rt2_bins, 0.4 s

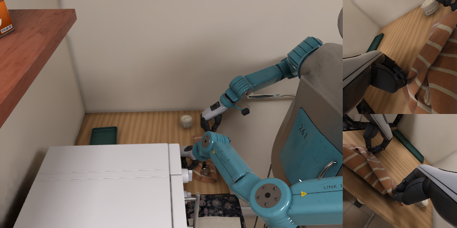R 278 -359 971, -1 0 -100, 100 -5 -1, 0, tips 15 39 125, 21 49 125, 5 47 125. L 393 -215 924, 0 1 -100, -71 70 1, 0, tips 16 -42 122, 21 -55 124, 4 -55 124. Base. Camera 542 472 1704, -10 -79 -60, -99 13 0

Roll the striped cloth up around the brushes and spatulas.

0 128 128 128 128 128 128 255 128 128 128 128 128 128 128 128 128 126 131 138 128 128 137 255 128 126 128 128 129 128 128 129 128 128 128 128
